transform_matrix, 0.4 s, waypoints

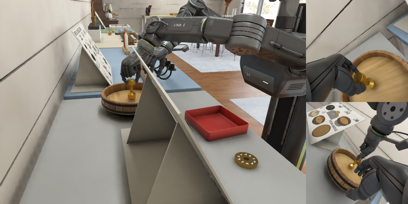R 549 -89 107, 27 21 -94, 74 58 34, 44, tips 13 11 105, 18 67 106, 4 67 105, -11 68 102, -23 70 92. L 656 -6 112, 0 0 -100, -97 -24 0, 16, tips 12 -20 105, 13 -59 105, 5 -37 53, -8 -35 47, -18 -35 43. Base. Camera 758 753 366, -22 -89 -41, -97 23 1
right matrix: -0.617 0.741 0.267 0.549 0.787 0.581 0.207 -0.089 -0.001 0.338 -0.941 0.107; gripper: 0.044; thumb: 0.013 0.011 0.105; index: 0.018 0.067 0.106; middle: 0.004 0.067 0.105; ring: -0.011 0.068 0.102; little: -0.023 0.070 0.092
left matrix: 0.243 -0.970 0.000 0.656 -0.970 -0.243 0.001 -0.006 -0.001 0.000 -1.000 0.112; gripper: 0.016; thumb: 0.012 -0.020 0.105; index: 0.013 -0.059 0.105; middle: 0.005 -0.037 0.053; ring: -0.008 -0.035 0.047; little: -0.018 -0.035 0.043
base: 0.000 0.000 0.000

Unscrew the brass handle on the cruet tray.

right matrix: -0.617 0.741 0.265 0.549 0.787 0.581 0.206 -0.090 -0.001 0.336 -0.942 0.107; gripper: 0.045; thumb: 0.012 0.011 0.105; index: 0.018 0.068 0.105; middle: 0.004 0.068 0.105; ring: -0.010 0.067 0.102
left matrix: 0.242 -0.970 -0.002 0.657 -0.970 -0.242 0.001 -0.006 -0.001 0.001 -1.000 0.112; gripper: 0.027; thumb: 0.012 -0.010 0.105; index: 0.013 -0.068 0.105; middle: 0.005 -0.036 0.057; ring: -0.008 -0.034 0.049; little: -0.018 -0.033 0.045
